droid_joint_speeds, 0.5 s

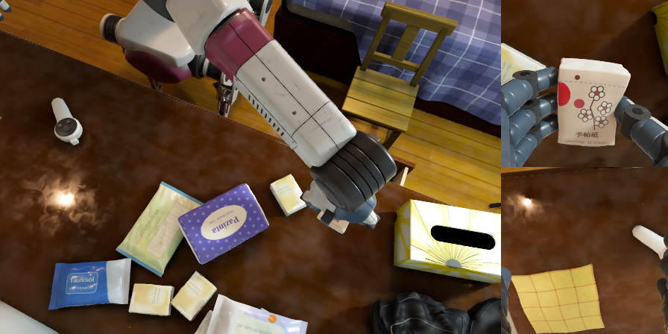R joints 156 35 90 116 -62 -97 -8, 540 -120 913, -3 -6 -100, 0 100 -6, 126, tips 0 -75 145, 23 74 147, 0 74 147, -23 74 147. L joints 154 19 -63 61 38 -73 -166, 594 680 803, -18 10 -98, 21 98 6, 41, tips 0 31 145, 23 -29 147, 0 -27 146, -23 -28 146. Torso joints 5. Camera 823 617 1401, -36 -17 -92, -41 91 -1

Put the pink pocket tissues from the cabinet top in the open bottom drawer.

[0.00, 0.00, 0.00, 0.00, 0.00, 0.00, 0.00, 0.00, 0.000, 0.000, 0.000, 0.000, 0.000, 0.000, 0.000, 0.000, 0.000, 0.000, 0.000, 0.000, 0.02, -0.09, -0.24, 0.63, 0.01, 0.30, 0.12, 0.70, 0.000, 0.000, 0.000, 0.000, 0.000, 0.000, 0.000, 0.000, 0.000, 0.000, 0.000, 0.000, 0.000]
